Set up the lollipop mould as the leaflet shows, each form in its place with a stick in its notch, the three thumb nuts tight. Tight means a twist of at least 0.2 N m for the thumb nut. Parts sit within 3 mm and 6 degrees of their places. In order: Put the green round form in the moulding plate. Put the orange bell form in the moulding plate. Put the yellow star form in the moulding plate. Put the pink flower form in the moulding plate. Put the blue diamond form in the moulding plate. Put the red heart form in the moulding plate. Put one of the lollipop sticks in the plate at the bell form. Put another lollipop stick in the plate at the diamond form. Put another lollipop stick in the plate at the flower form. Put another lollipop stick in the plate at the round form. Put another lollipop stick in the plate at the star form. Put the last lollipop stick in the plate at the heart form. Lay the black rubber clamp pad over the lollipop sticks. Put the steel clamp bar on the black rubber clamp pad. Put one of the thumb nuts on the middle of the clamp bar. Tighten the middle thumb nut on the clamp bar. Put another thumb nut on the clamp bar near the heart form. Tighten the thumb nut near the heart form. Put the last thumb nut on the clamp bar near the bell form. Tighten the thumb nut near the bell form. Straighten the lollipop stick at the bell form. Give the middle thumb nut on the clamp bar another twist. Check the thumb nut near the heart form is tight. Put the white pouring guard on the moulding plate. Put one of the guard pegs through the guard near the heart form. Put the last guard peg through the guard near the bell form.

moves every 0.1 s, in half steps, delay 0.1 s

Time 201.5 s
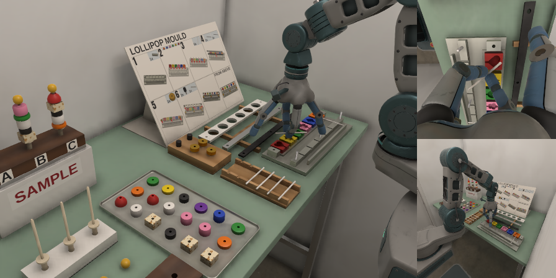C531 R565627475502600494499506600000t500491657i598500655m500509657r402500655e603521435

R547500546504536502500
R549500545504538502500
R549502545504538502500
R548500543506536500500
R545500543504536499500
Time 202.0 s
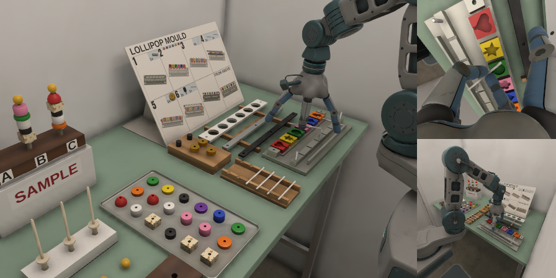C531 R577627488499600498533502595000t500491657i598500655m500509657r402500655e608521438

R543500542503534500500
R543500539504532502500
R542502537504528502500
R538504536503524500500
R535512536501516499500
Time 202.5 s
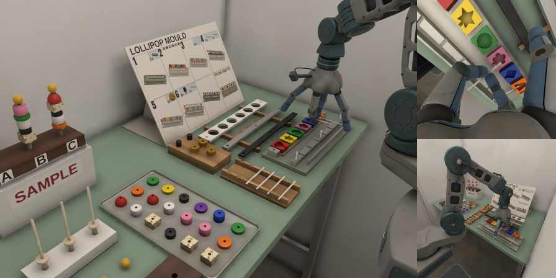C531 R589628498498600501558500582000t500491657i598500655m500509657r402500655e612522442

R535518533500510500500
R531520528501506501500
R527518527
R519518521501502499500
R511520512
